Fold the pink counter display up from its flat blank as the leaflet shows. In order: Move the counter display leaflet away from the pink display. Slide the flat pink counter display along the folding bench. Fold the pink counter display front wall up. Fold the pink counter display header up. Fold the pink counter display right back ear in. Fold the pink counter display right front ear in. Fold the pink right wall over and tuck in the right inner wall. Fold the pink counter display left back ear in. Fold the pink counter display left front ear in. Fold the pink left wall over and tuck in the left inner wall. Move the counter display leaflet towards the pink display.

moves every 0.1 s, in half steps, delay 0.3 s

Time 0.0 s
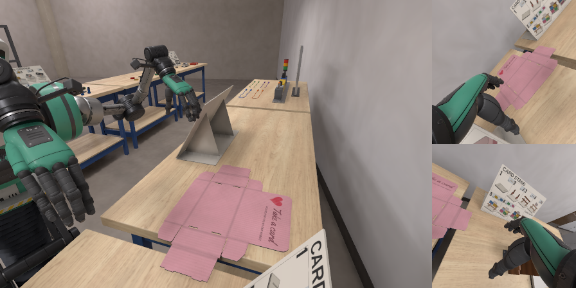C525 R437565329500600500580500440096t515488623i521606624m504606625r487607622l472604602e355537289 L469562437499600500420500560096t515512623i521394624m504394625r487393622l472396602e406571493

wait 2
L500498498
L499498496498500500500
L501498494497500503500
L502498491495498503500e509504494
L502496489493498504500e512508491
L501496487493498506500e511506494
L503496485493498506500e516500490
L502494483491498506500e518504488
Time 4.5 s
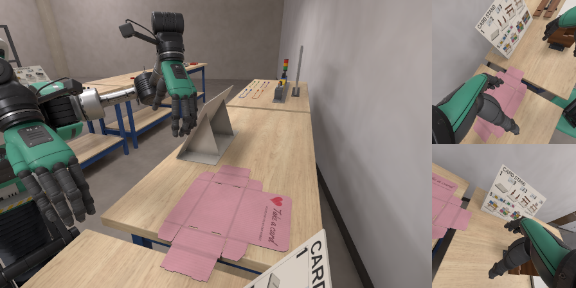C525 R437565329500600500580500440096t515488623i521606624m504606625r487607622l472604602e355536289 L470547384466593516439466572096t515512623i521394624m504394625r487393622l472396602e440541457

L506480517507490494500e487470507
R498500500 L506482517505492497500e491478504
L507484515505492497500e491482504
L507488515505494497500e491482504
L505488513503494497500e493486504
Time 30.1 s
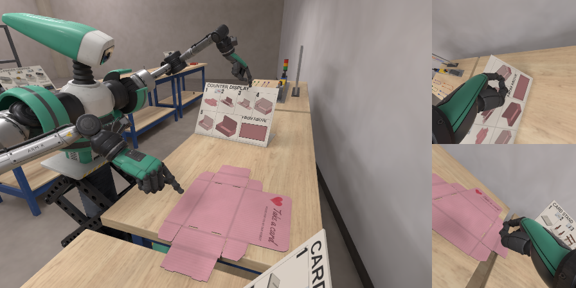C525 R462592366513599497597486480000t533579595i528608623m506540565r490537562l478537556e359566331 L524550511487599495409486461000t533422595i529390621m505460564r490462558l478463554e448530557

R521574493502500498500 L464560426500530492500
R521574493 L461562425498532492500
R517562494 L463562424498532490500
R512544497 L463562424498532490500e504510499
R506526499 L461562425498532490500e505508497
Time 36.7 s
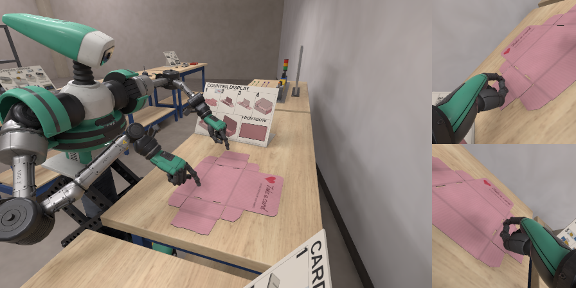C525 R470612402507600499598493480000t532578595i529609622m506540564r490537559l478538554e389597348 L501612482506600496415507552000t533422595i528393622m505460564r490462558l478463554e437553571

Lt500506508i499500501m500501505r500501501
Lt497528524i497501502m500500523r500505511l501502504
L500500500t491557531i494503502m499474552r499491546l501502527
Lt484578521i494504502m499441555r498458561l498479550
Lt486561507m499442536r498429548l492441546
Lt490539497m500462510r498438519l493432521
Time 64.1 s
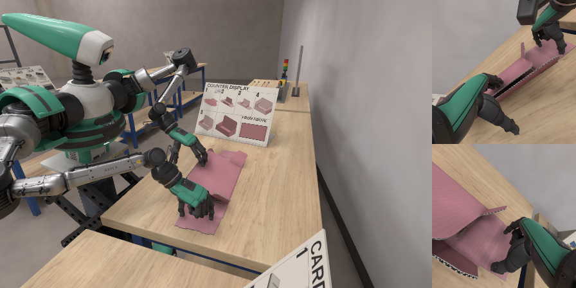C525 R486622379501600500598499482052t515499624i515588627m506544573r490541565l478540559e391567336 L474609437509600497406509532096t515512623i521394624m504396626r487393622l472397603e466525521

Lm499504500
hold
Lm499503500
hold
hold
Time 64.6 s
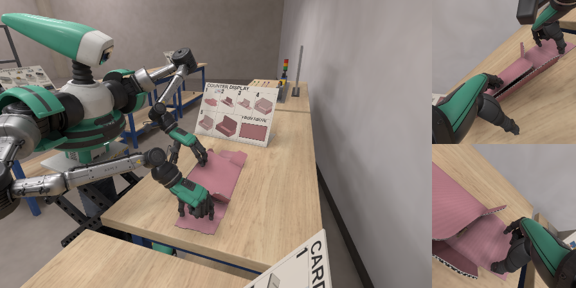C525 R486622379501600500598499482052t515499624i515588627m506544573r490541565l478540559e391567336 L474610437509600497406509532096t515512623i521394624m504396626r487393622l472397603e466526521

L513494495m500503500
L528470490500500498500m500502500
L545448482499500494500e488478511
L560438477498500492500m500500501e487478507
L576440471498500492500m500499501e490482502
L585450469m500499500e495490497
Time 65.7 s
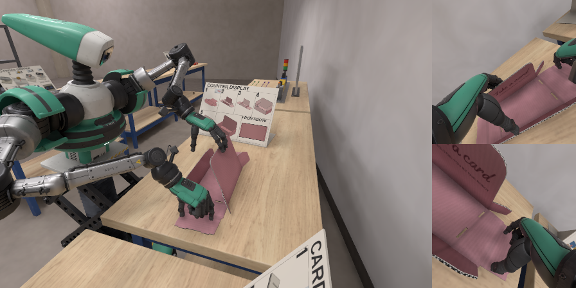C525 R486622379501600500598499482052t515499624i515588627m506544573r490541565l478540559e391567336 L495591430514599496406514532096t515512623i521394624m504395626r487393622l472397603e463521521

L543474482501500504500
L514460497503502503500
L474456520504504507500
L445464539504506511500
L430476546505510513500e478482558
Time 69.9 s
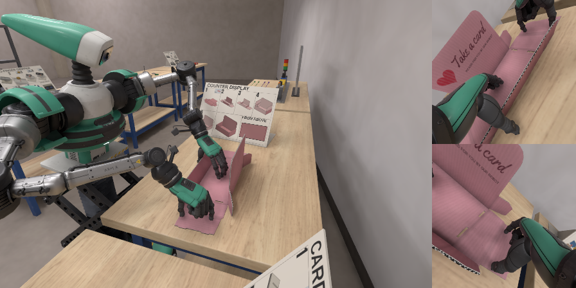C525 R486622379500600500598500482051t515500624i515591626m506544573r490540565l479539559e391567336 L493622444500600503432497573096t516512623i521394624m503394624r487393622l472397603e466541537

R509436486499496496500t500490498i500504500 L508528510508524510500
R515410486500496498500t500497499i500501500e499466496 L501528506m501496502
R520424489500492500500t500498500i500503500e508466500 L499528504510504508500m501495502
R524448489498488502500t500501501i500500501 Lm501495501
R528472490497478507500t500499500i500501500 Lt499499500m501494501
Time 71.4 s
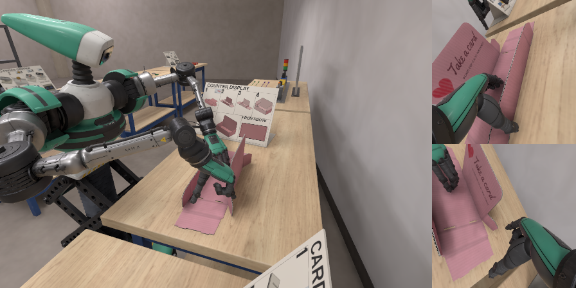C525 R500600371486599493593516534070t515488623i515604624m506543574r490541566l479540559e405559342 L496622447501600502456498590096t515508623i521394624m504395626r487393622l472397603e463542543

R509504496498492502500i500501500 Lt500500499
Lm500492500
hold
R505504497 Lt500500501
hold
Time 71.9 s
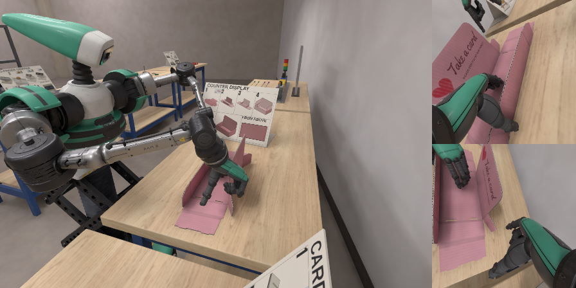C525 R505599370482598489583521551072t515488623i515606624m506543574r490541566l479540559e414558349 L496622447501600502456498590096t516507623i521394624m504394625r487393622l472397603e463542543

hold
Lm500492499
Rt512510503i501507498m500500505r500499501 Lt500499499
Rt544535498i504517492m498511531r500498515l500499506
Rt560565482i508530481m497554551r497523547l496506528 Lm500491500
Rt544585461i509528480m498597530r492575548l487538544 Lt499500500
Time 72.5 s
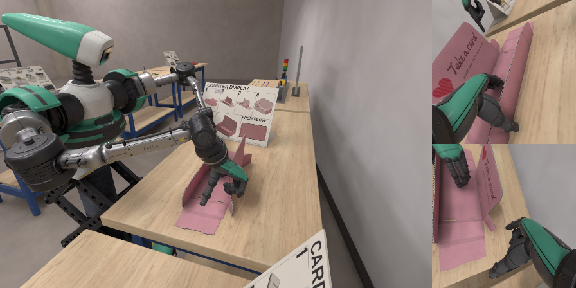C525 R505599370482598489583521551071t515488623i515605624m506543574r490541566l479540559e414558349 L496622447501600502456498590096t516508624i521394624m504394625r487393622l472397603e463542543

Rt504582453i508522481m500598495r493604513l477574525 Lt499500501
Rt482555468l482572501
Rt479527484i502504496m501511492r500529486l496547483
Rt489506499i501496504m500491507r500503498l502512492
Rt493494509i501486513m500445521r501475516l502497502 Lm500491501
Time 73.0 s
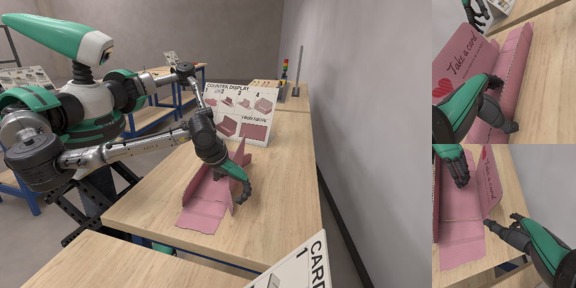C525 R505599370482598489583521551040t574586584i526641600m504643612r483624613l460591604e414558349 L496622447501600502456498590096t516508623i521394624m504394625r487393622l472397603e463542543

Rt489486515i502480516m501404494r505423509l507457515
Rt481481515i502478516m501407454r507402470l515424492
Rt480485510i502484510m499447439r506428444l516429462
Rt485491504i501491505r502474447l515463454 Lt500500499
Rt494496500i499492503l506494472
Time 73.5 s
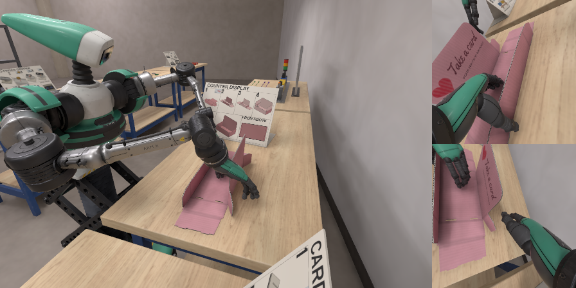C525 R505599370482598489583521551002t554595585i528630610m506593626r485609619l462606598e414558349 L496622447501600502456498590096t516507624i521394624m504394625r487393622l472397603e463542543

Rt499497501i499495502m500500496r500501492l501500492
Rt500498501 Lm500490499
Rt500498501l501500498
Rt500499500
Rt499500500l500500498 L500528500m500489499
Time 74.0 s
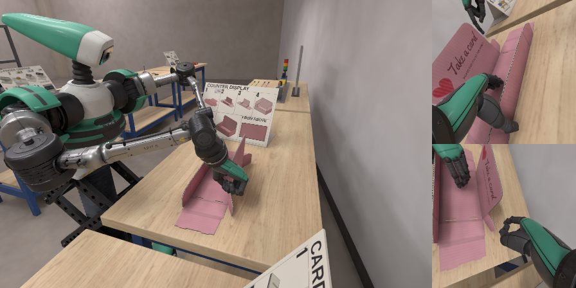C525 R505599370482598489583521551000t534579594i529611621m505540565r490537560l478536558e414558349 L496622447501600502456499590096t516507623i521394624m504394626r487393622l472397603e463542543

Rt499500500l500500498
hold
Rl500501499 Lt499500500
hold
Lm501489498
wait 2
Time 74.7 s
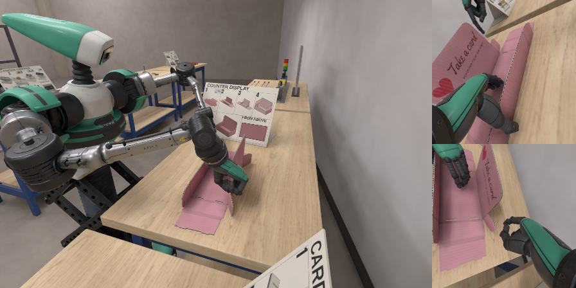C525 R505599370482598489583521551000t533578595i529610621m505540564r490537559l478537555e414558349 L496622447501600502456499590096t516508623i521394624m504394626r487393622l472397603e463542543

Lm501493500
Lm501494500
Lm501495501
Lm500496501
hold
Lm500497501
hold
Lm500498501
hold
Lm501499502
hold
Lm501500502
hold
Lm500500502
Lm500501502
hold
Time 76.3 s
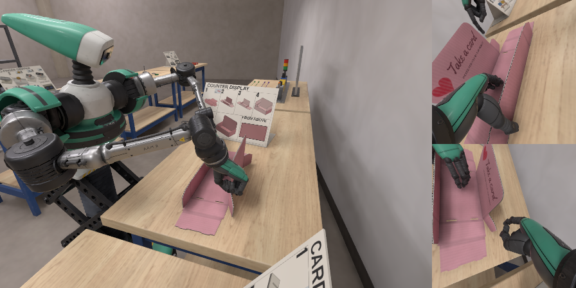C525 R505599370482598489583521551000t533578595i529610621m505540564r490537559l478537555e414558349 L496622446501600502456499590096t515508623i521394624m504392625r487393622l472397603e463542543

Lm500501502
L498526502510498508500m501502502
L494528501510490510500
L494528499512488510500
Lm500503502
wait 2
Lm500504502
Lt500500501
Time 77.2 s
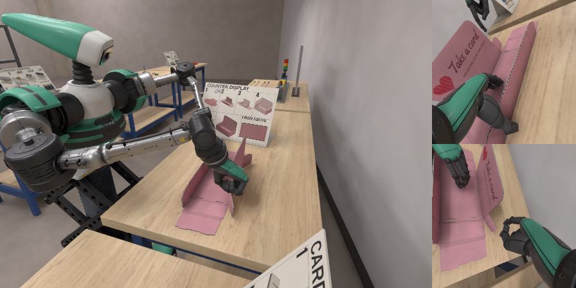C525 R505599370482598489583521551000t533578595i529610621m505540564r490537559l478537555e414558349 L496622446500600502451498587096t515508623i521394624m505392625r487393622l472397603e463542542

Lm499504502
hold
Lt501499500m499505502
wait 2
L497526505510498508500t500499500
R504508499 Lm500505503
R505528505 Lm500506503
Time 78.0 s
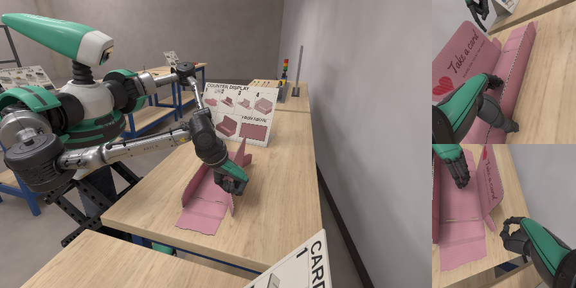C525 R505599369482598489583521551000t533578595i529610621m505540564r490537559l478537555e414558349 L496622446500600502451498587096t516508623i521394624m504393625r487393622l472397603e464542542

R508546509500502500500
R508556510e498516500
R508558510e498518502
R508558509502502500500e498520502 Lt499499501m500507503
R506552509502504500500
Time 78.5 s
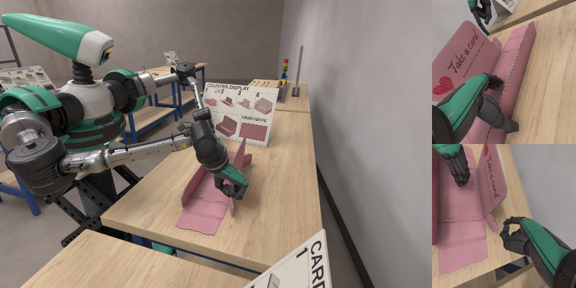C525 R505604371482598489584521550000t533578595i529610621m505540564r490537559l478537555e414560349 L496622446500600502451499587096t516508623i521394624m504392625r487393622l472397603e463542542

R496540509500512500500
R485524507500522500500 Lt499499500m500508503
R476510503502530500500
R470504502502532500500
R462502502500526500500 Lm500508503
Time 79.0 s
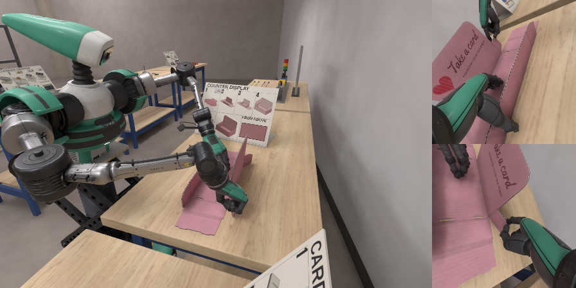C525 R505618374482598490587521545000t533578595i529610621m505540564r490537559l478537555e412565348 L496622446500600502451499587096t516508624i521394624m504392625r487393622l472397603e463542542

R456504505500518500500
R453504510502510498500
R454504516503504493500 Lt500501500
R458504525502502491500 Lm500508503
R464506534502502491500e468498484
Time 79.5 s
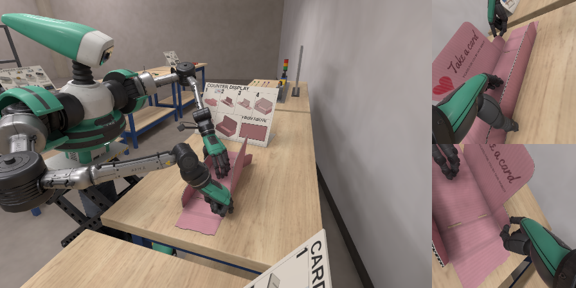C525 R494619375482598495595519523000t533578595i529610621m505540564r490537559l478537555e401565340 L496622445500600502451499587096t515507624i521394624m504393625r487393622l472397603e463542542

R474508540504504491500i501499501e479498490
R485510546504506489500 Lt500499500m500509503
R494514548503506487500
R502514549503506485500i501500500
R512516546504506483500
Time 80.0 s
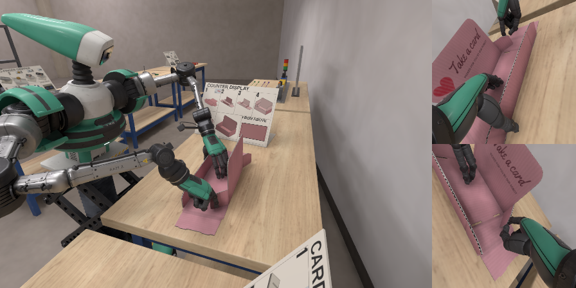C525 R485620383490599498597510521000t533578595i528611621m505540564r490537559l478537555e393565337 L496622445500600502451499587096t515509623i521394624m504393625r487393622l472397603e463542542

R521514542503506485500
R531510538502506489500
R540508532501506494500i501501499
R539506520502504498500 Lm501509503
R533504511i501501499
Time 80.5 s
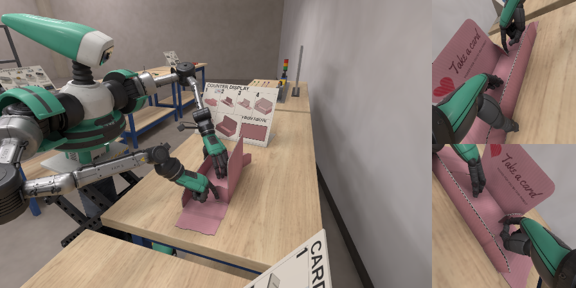C525 R486623396504600501599496514000t533578595i528610622m505540564r490537559l478537555e395569338 L496622445501600502451499587096t516508623i521394624m504393625r487393622l472397603e463542542

R521502504 Lm501509502
hold
hold
Ri500502499
Lm500510503
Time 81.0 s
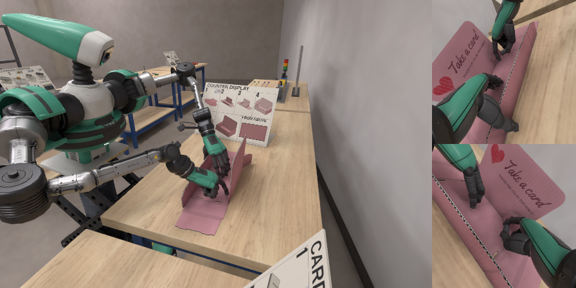C525 R494624401507600501599493511000t533578595i529609621m505540564r490537559l478537555e402572342 L496622445501600502451499587096t516508623i521394624m504393625r487393622l472397603e463542542

hold
Ri499501500
hold
hold
Ri499501500
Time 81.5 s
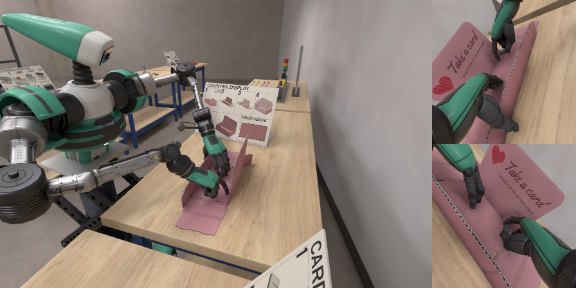C525 R495624401507600501599493511000t533578595i530609621m505540564r490537559l478537555e402572342 L496622445500600502451499587096t516508623i521394624m504393625r487393622l472397603e464542542

hold
R497502497
R477500487498498502500
R457496472499496504500e460482474
R456492456498494511500
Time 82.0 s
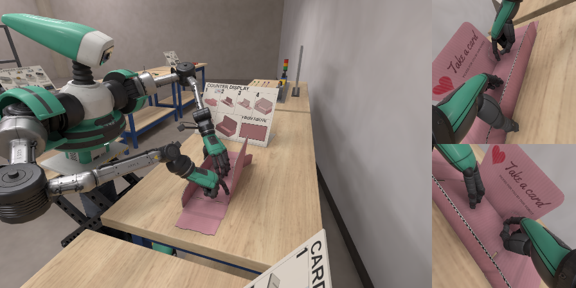C525 R494624401507600501599493511000t533578595i529610621m505540564r490537559l478537555e402572342 L496622445500600502451499587096t516508623i521394624m504393625r487393622l472397603e464542542

R461490445498490517500
R460490439498484517500 Lm501511504
R452492437498478511500i500499500
R442498441498474498500
R437504446497470488500 Lm500511503
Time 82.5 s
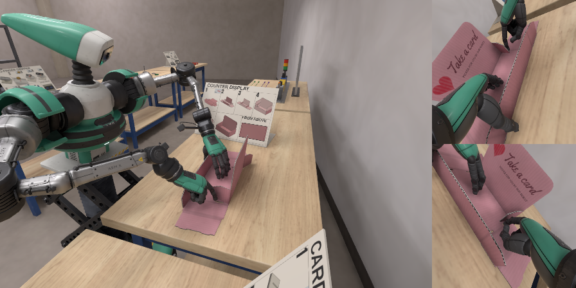C525 R483622390499600500598501518000t533578595i528610621m505540564r490537559l478537555e393568337 L496622445500600502451499587096t516508623i521394624m504393625r487393622l472397603e464542542

R434510451497466486500
R435510457497466486500 Lm500511502
R442510478497466488500 L497528507
R451508502496466491500
R477504525495474495500 Lm500510502
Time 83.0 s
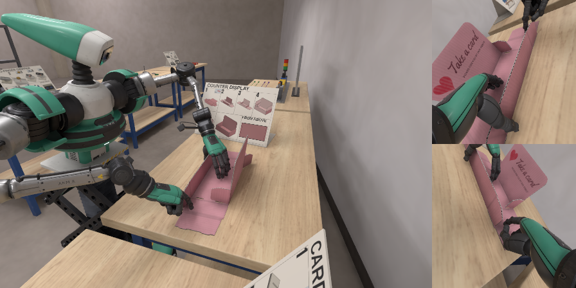C525 R464622375507600497588495547000t533578595i528609621m505540564r490537559l478537555e365562330 L496622445501600502451499587096t516508623i521394624m504394626r487393622l472397603e463542542

R502500536498486498500
R525498531500494500500
R538498516500496502500
R548496496499490506500
R554492486500484508500e558502502
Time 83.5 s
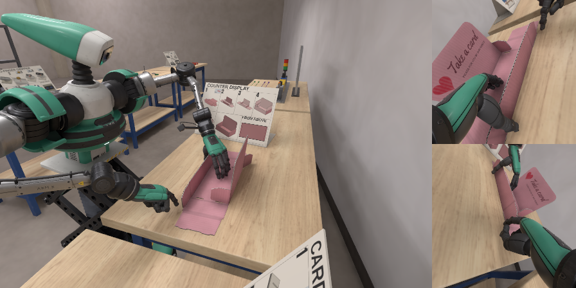C525 R460622380514599496577492563000t533578595i528609621m505540564r490537559l478537555e362562330 L496622445500600502451499587096t516508623i521394624m504393625r487393622l472397603e464542542

R556490486502480510500i500501500
R558490492503480512500
R558492504503480512500
R558494514503478512500 Lm500511503
R554496523503478512500
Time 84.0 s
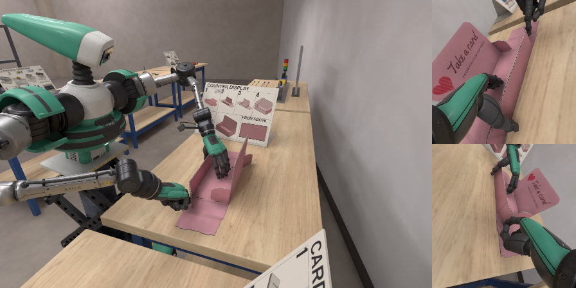C525 R473620378506600499567497574000t533578595i529609622m505540564r490537559l478537555e378564332 L496622445500600502451499587096t516508623i521394624m504394625r487393622l472397603e464542542

R548496531503478512500i500502499
R539498539504476511500i500502499
R530498545504474509500
R519498549504474509500
R506498548504476509500i500502499
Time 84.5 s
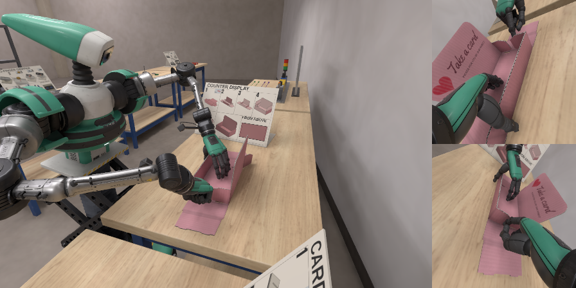C525 R484619384496600502552501586000t533578595i529609622m505540564r490537559l478537555e395566337 L496622445500600502451499587096t516508623i521394624m504394625r487393622l472397603e464542542

R494500540503484505500i500502499e519496514 Lm500511504
R488500529
R491500514502498500500
Lm500510503
R502502500500500500500i501501500
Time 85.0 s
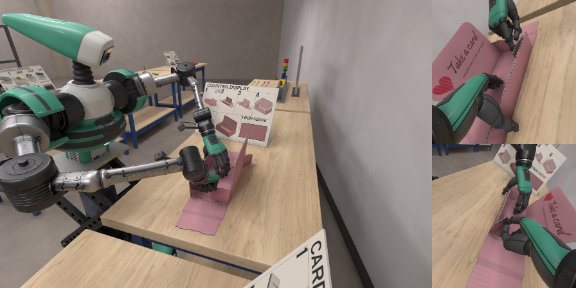C525 R486618396488599504534501594000t533578595i528610621m505540564r490537559l478537555e408567345 L496622445500600502451499587096t516508623i521394624m504394625r487393622l472397603e464542542

R504502499
hold
Ri501500500
Ri501499500 Lm500510502
hold
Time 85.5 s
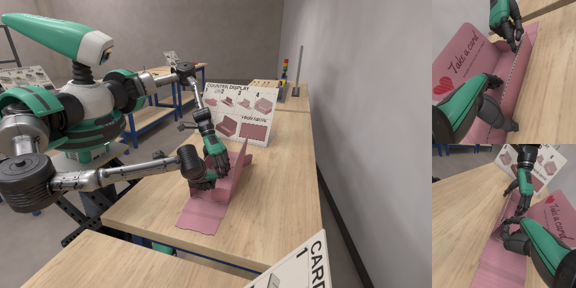C525 R485618397489599504534500594000t533578595i529611621m505540564r490537559l478537555e407567345 L496622445501600502451499587096t516508623i521394624m504394625r487393622l472397603e463542542

Ri501499501
hold
R504502499
R506504499i501501500
hold
Ri500501499
Ri500499500
hold
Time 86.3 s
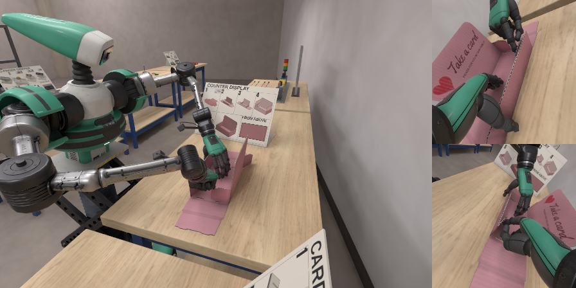C525 R485618397489599504534500594000t533578595i530611622m505540564r490537559l478537555e407567345 L496622445501600502451499587096t516508623i521394624m504394625r487393622l472397603e464542542

Ri500500499
R503498493i500499500
R500492471497504497500i500500499 Lt499500500
R497488449496506493500i500499500
R491488441496504491500
